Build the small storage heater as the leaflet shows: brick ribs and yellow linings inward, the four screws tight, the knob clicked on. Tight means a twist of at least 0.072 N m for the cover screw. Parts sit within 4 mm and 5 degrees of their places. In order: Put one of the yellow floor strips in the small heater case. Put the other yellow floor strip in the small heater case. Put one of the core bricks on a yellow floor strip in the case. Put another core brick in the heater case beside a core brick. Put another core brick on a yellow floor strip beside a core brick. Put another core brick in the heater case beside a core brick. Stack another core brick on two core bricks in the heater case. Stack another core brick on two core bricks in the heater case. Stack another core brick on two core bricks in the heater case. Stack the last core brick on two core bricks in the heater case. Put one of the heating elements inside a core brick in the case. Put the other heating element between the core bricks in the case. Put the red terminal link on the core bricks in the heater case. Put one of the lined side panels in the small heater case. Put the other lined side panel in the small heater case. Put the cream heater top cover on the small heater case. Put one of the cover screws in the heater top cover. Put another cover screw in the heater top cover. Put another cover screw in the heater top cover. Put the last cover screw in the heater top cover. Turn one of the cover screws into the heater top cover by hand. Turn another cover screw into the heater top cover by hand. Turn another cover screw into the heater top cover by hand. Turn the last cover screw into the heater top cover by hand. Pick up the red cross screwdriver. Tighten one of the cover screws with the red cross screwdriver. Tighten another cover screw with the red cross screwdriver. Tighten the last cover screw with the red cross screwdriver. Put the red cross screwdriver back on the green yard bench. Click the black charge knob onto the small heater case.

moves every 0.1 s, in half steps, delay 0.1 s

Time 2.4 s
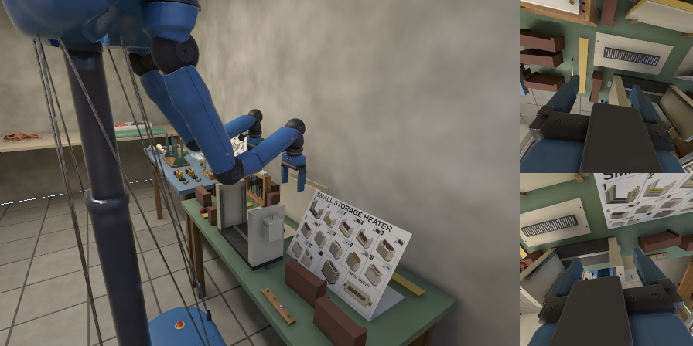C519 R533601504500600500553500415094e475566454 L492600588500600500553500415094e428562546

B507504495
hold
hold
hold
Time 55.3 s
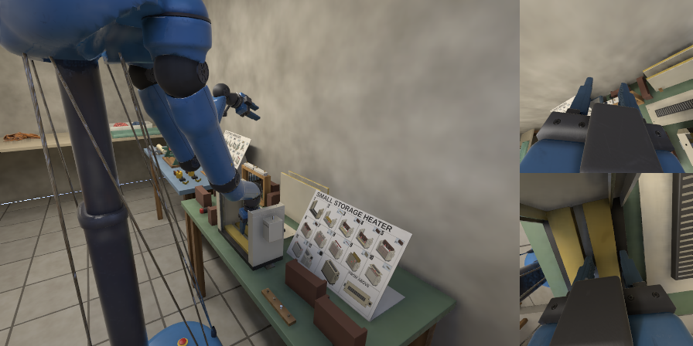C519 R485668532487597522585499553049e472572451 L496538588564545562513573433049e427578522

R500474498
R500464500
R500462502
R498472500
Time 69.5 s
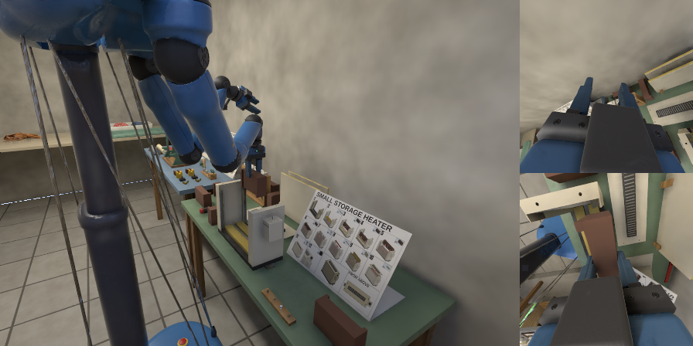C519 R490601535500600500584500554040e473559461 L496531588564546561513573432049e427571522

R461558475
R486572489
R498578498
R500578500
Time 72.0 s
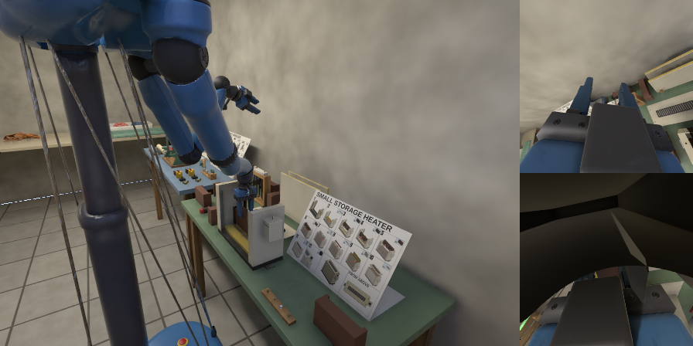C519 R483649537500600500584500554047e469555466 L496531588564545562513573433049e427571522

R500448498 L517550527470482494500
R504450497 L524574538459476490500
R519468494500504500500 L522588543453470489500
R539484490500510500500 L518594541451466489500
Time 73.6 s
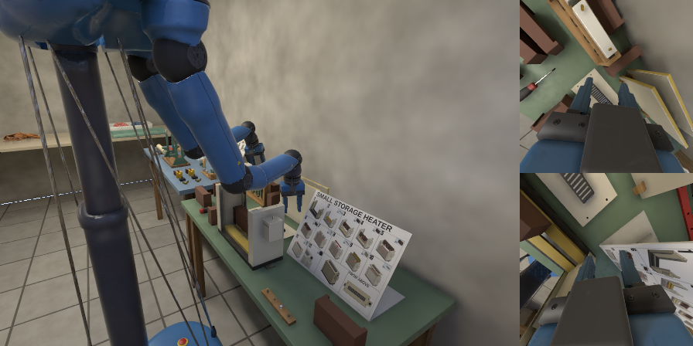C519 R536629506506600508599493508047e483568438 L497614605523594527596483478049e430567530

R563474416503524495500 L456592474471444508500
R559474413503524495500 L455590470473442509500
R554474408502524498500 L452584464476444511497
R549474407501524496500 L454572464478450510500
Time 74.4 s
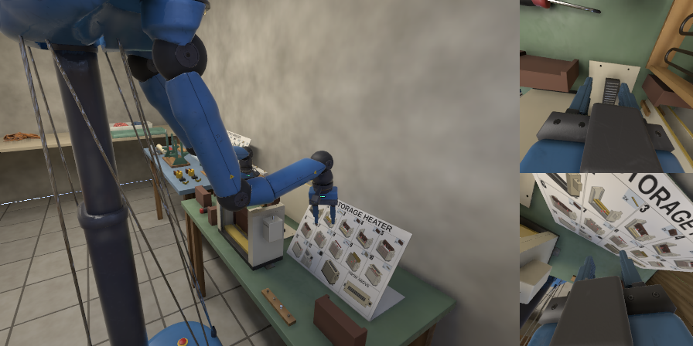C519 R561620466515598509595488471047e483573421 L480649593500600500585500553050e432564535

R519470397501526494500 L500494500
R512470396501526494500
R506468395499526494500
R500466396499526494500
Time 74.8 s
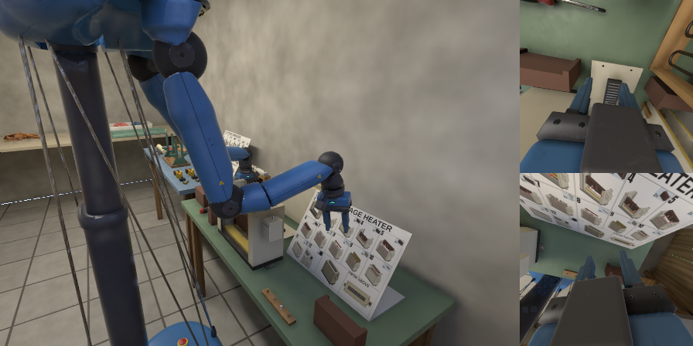C519 R565614442521598508587485452047e479575413 L480649593500600500585500553050e432564535

R492466396501526496500
R486466397501526494500
R479466400499528494500
R476466405499526496500
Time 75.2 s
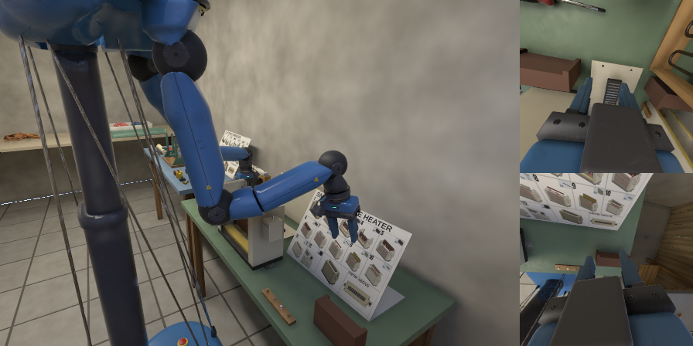C519 R563607419526596504575482436047e473577408 L480649593500600500585500553050e432564535

R478472427499520496500
R483480452497514496500
R492488477498508498500
hold
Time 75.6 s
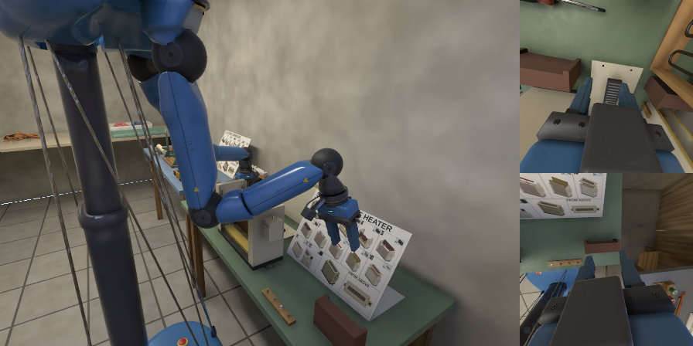C519 R558602403530595499563480425047e468577406 L480649593500600500585500553050e432564535

hold
hold
R500494500
B500503500
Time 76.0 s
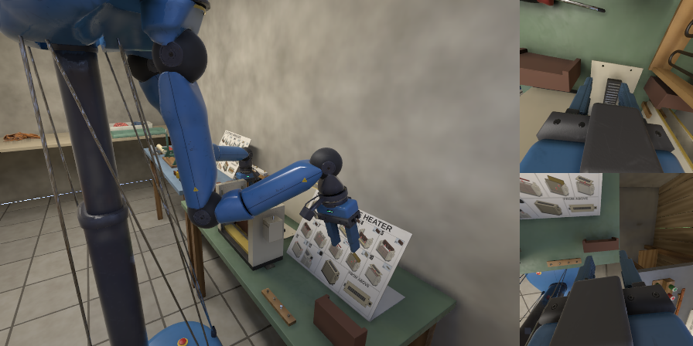C519 R558602402530596498562479424047e467577406 L480649593500600500585500553050e432564535

B501512500
B504525500
B506536500
B507546501
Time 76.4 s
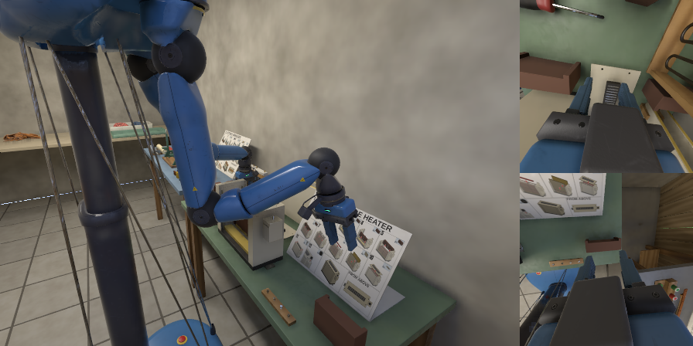C519 R556602405529596499562480424047e465577411 L478648597500600500585500553050e429564540

B507553501
B508557501
B508557500
B508554500
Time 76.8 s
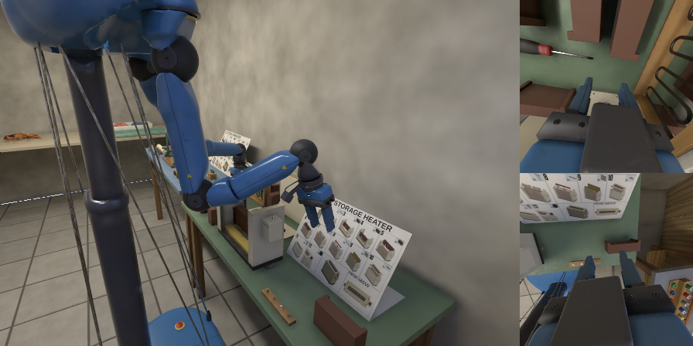C519 R546601429530596498562479425047e456577432 L468650619500600499584500554050e420564561

B507549500
B506541500
B504531500
B503519501
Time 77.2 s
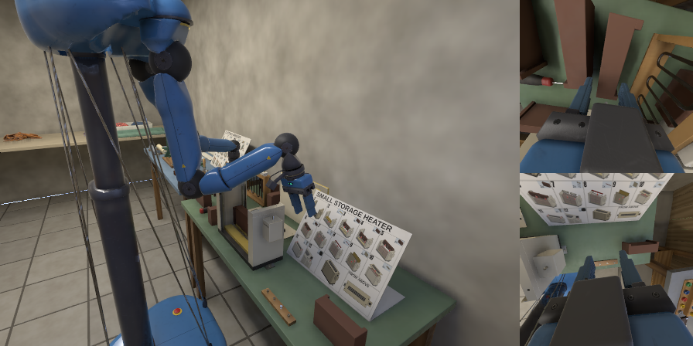C519 R537601449530595498562479425047e447577452 L459649640500600499584500553050e411564581

hold
hold
R504502491 L503492493 B500500500
hold
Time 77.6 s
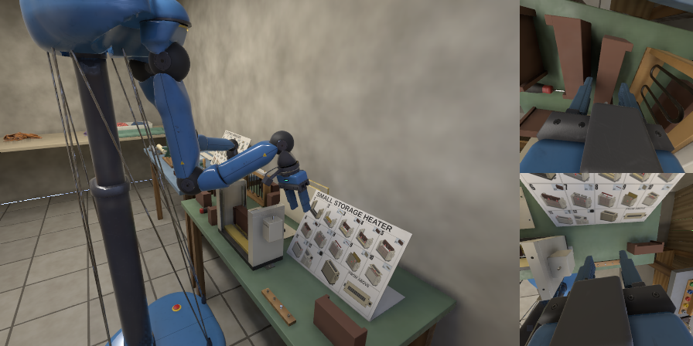C519 R535601454530595498562479425047e445577457 L456649644500600499584500554050e409564585

hold
L497500505
L498498502
hold
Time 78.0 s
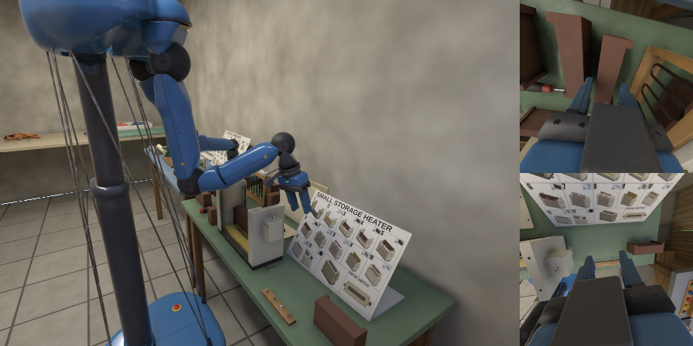C519 R536602454530596498562479425047e445577457 L457650644500600500584500554050e409564586

hold
hold
hold
L498498502500500500505
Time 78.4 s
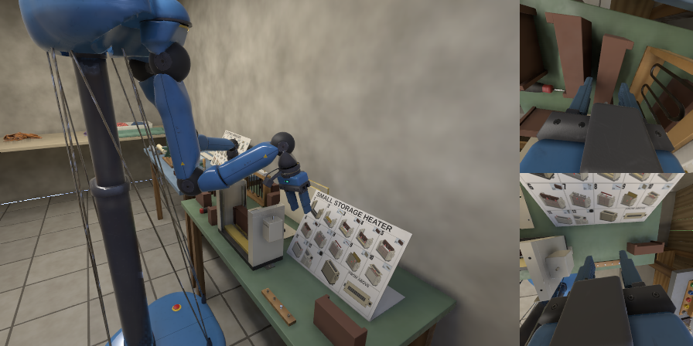C519 R536602453529596498562480425047e445577457 L457649644500600500584500554050e409564586

L497510505
L495520505500502500500
L496528503
L500534502
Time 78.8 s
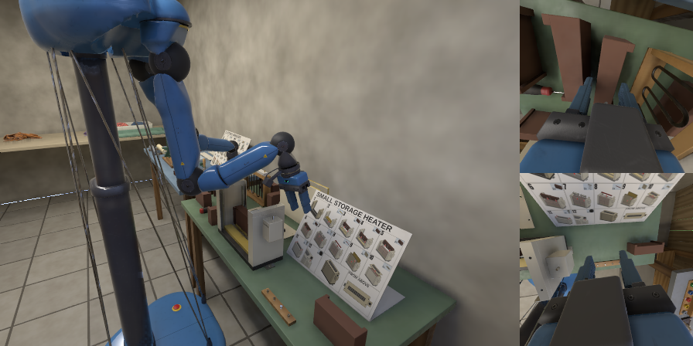C519 R535602454530596498562479425047e445577457 L456652645500600500585500553050e410563587

L500526500
L500510500
L500502500
hold
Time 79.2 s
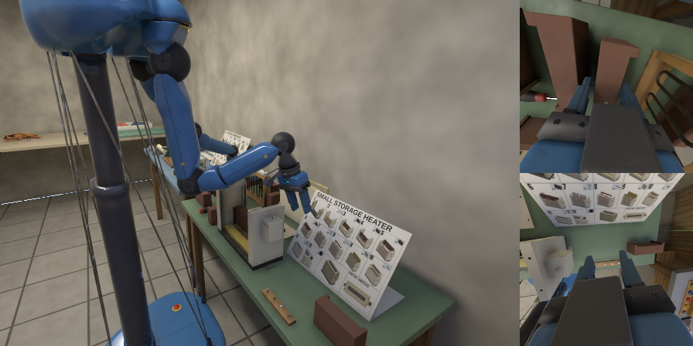C519 R536602454529596498562479425047e445577457 L456659645500600500585500553055e413560591

hold
L498494500500500500460
L500494500500500500460
L500496500500500500460
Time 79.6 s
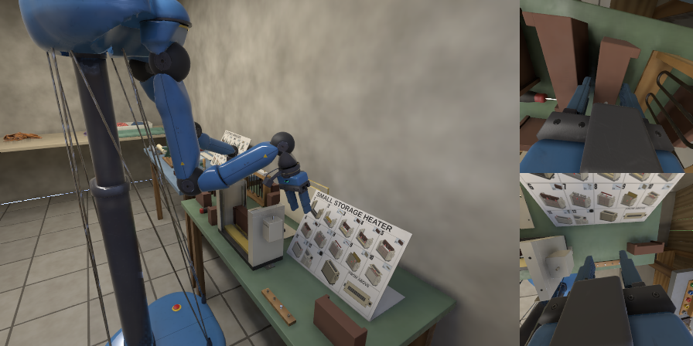C519 R536602454530596498562479425047e445577457 L456659645500600500585500553055e413560591

hold
L500496500500500500460
L498496498500500500460
L498494498
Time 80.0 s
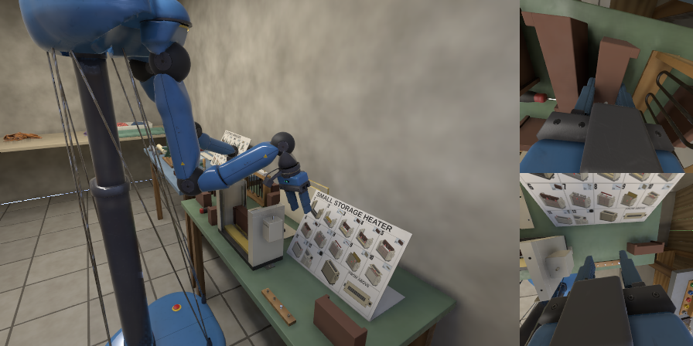C519 R536602454530596498562479425047e445577457 L456659645500600500585500553040e413560591

L498488498
L500478500
L500460500
L503442504
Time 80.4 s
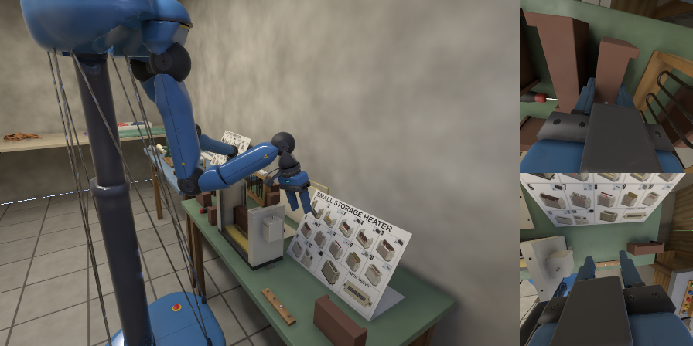C519 R536602454529596498562479425047e445577457 L456659645499600499585501553040e412561590

L502444502
L502446500
L502462500
L502478502
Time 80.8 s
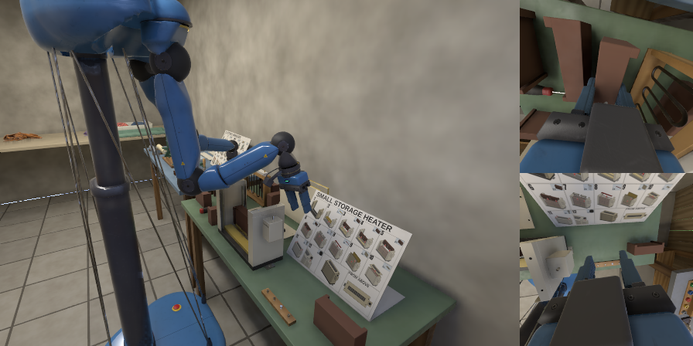C519 R536602454530596498562479425047e445577457 L456650645500600499585501553040e409564586

hold
hold
hold
hold
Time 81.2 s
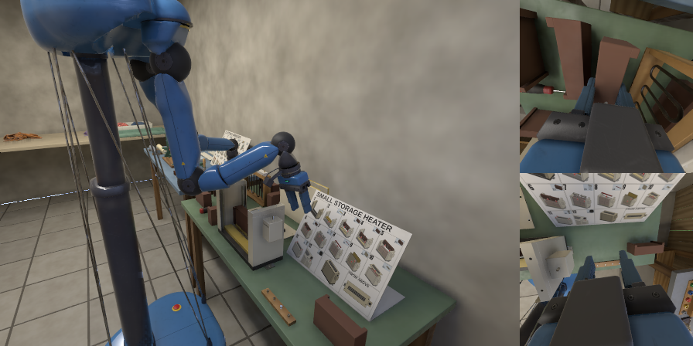C519 R536602454529596498562479425047e445577457 L456649645500600499585501553040e408564586

L500482498
L500480498
hold
hold
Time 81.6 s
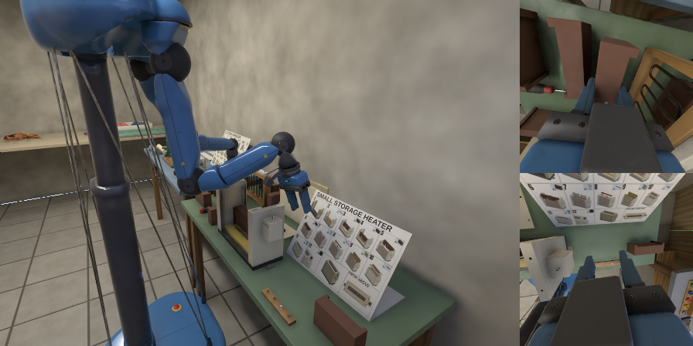C519 R536602454529596498562479425047e445577457 L456648645500600500585500553040e408565586

hold
L506476489500508500500
L515462475500518500500
L528444456500532498500
L535428440502544498500
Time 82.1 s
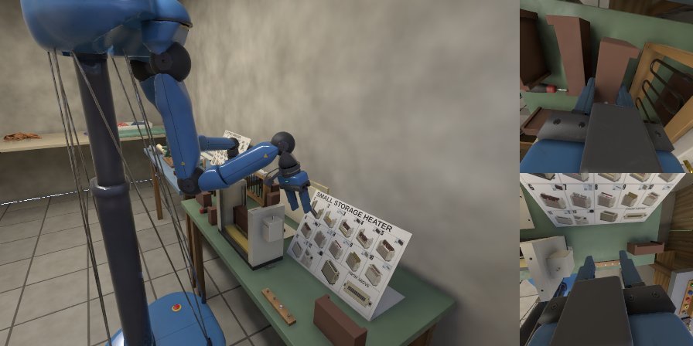C519 R536602454529596498562479425047e445577457 L458646643499600499588501547040e408566584

L533420428502548500500
L526418424500548500500
L517418421500550500500
L511418418500550500500
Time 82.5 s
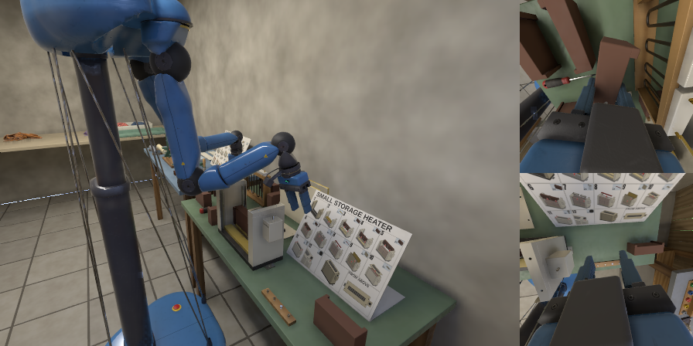C519 R536602454529596498562479425047e445577457 L465632628500600500599500513040e406570574

L510422417500554500500
L517428417500558498500
L527436419500560500500
L538446423500562500500
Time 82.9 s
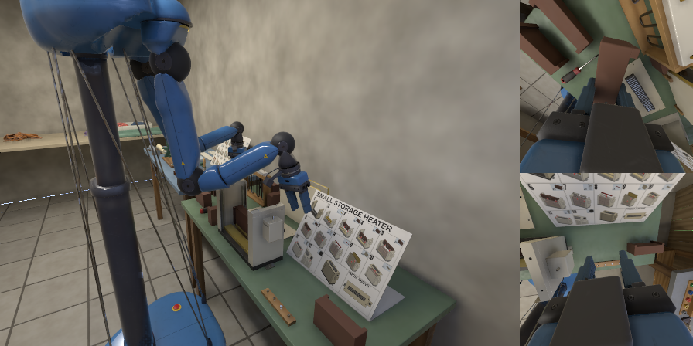C519 R536602454529596498562479425047e445577457 L468618610500600500596500471040e403573565

L551458429498564500500
L562468433498564500500
L571474435500564498500
L573478435500564498500
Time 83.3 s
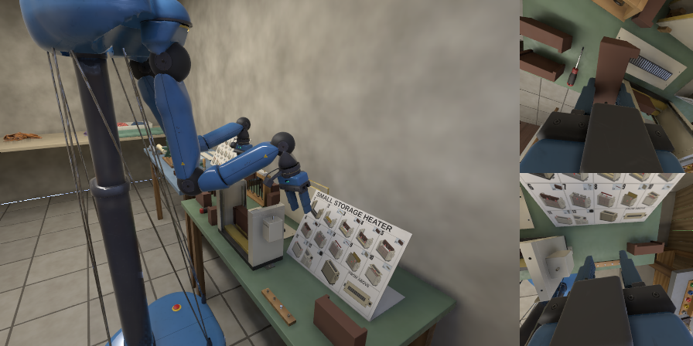C519 R536602454529596498562479425047e445577457 L479611594499600500571500430040e408572562

L570476431500564500500
L567474424500564500500
L564474418500564498500
L561474415500564498500
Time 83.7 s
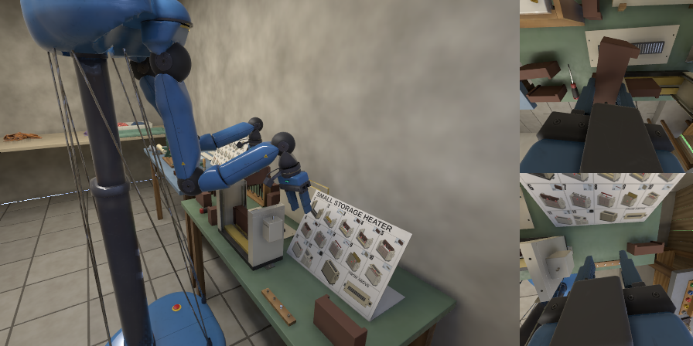C519 R536602454529596498562479425047e445577457 L494609579499600500528500404040e419568559

L556472412500562498500
L552470409500562500500
L545470406500562500500
L540470403500560498500
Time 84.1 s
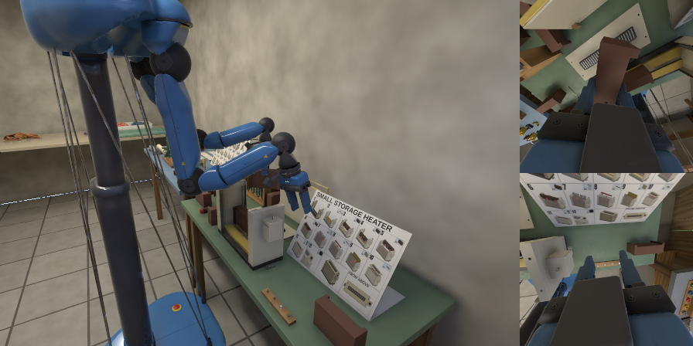C519 R536602454529596498562479425047e445577457 L507607560499600500479500402040e429562553

L534468402500560498500
L530466401500560500500
L524468402500556500500
L517470407498550498500
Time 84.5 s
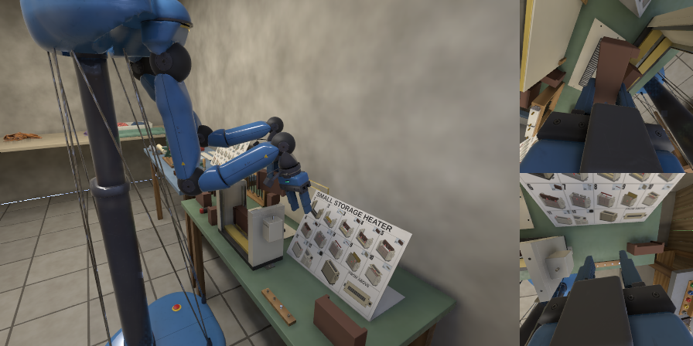C519 R536602454529596498562479425047e445577457 L516603538499600500436500423040e437557544

L509472431498538498500
L504476458500524500500
L501480484500510500500
hold
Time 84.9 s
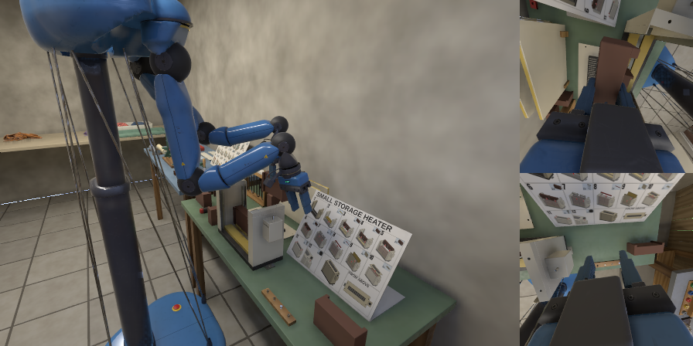C519 R536602453529596498562480425047e445577457 L519601522500600500416500446040e441552537

hold
L498486500
hold
B498496499
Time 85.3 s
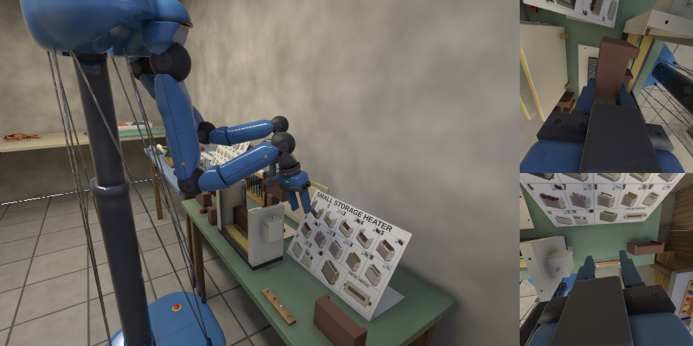C519 R536602454529596498562479425047e445577457 L519600522500600500416499446040e441552537

B496492498
B496492499
hold
hold
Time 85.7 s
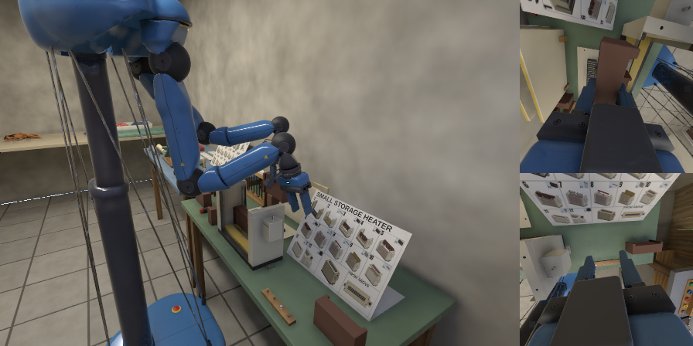C519 R536602451529596498562479424047e445577454 L519600519500600500415499447040e441552534

hold
hold
hold
hold
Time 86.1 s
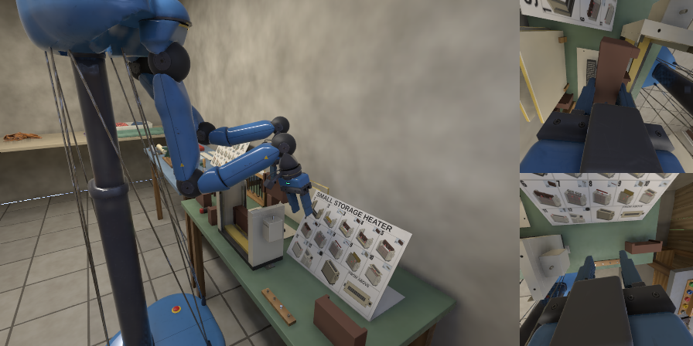C519 R536602451529596498562479424047e445577454 L519600519500600500415499447040e441552534

hold
L497484494
hold
hold
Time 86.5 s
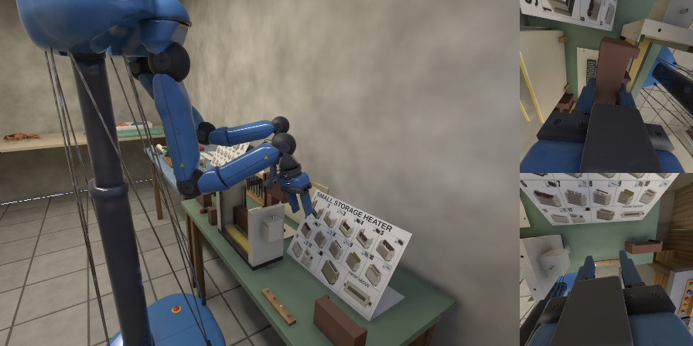C519 R536602450529596498562480424047e445577454 L519600518500600500415500447040e441552534

R496496503 L496488503
hold
hold
hold
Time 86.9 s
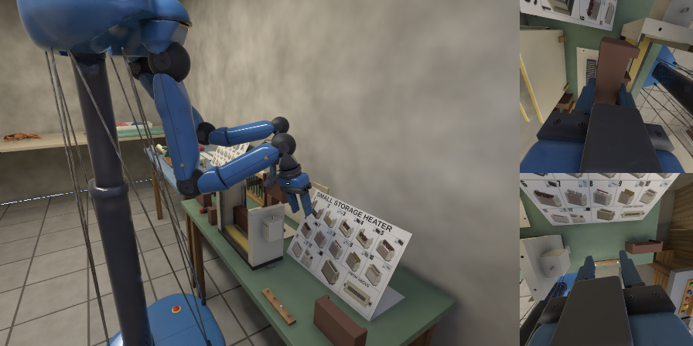C519 R536602451529596498562479424047e445577454 L519601519500600500415499447040e441552534

hold
hold
hold
hold
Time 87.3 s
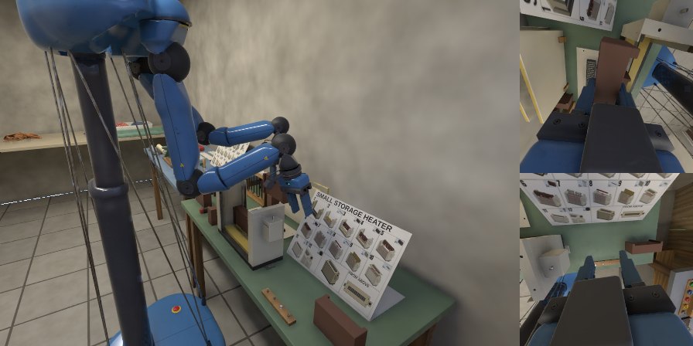C519 R536602450529596498562480424047e445577454 L519601518500600500415500447040e441552534

hold
L482484489
L461484475
L435486460
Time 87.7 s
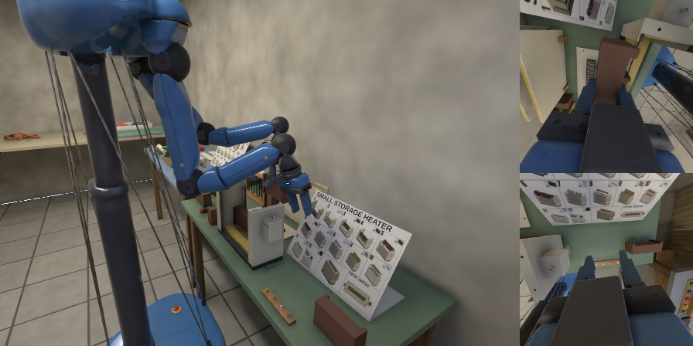C519 R536602450529596498562479424047e445577454 L518601518500600500415500447040e440553534

L419490450502500500500
L423510452
L443534460
L479556474
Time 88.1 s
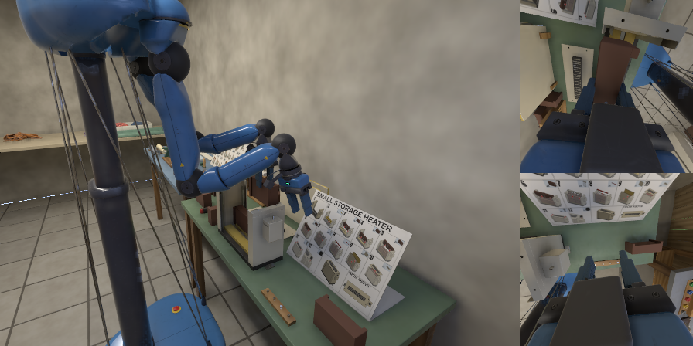C519 R536602450529596498562479424047e445577454 L503603508500600500415500447040e428562531

L507568484
L523566492
L523562492
L513560493
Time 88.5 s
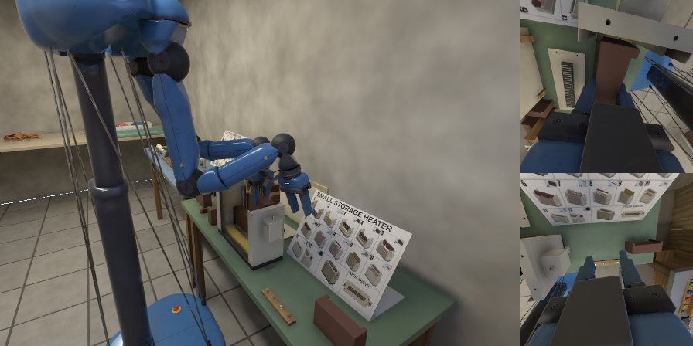C519 R536602450529596498562479424047e445577454 L502620504500600500415500447040e426563530

L504556499
L504556499
L502556500
L502552500
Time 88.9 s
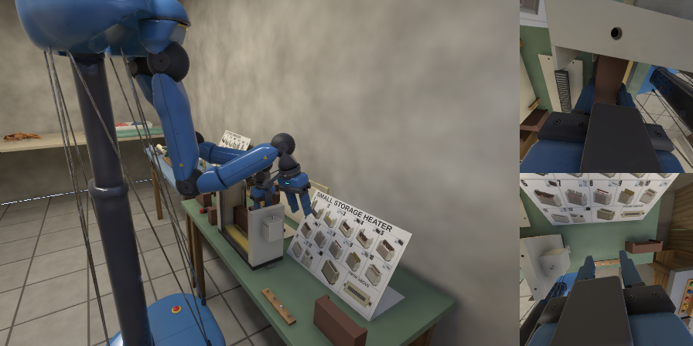C519 R536602450530595498562479424047e445577454 L503636503500600501415500447040e430560528

L502542500
L502522500
L500506500500500498500
L500494500
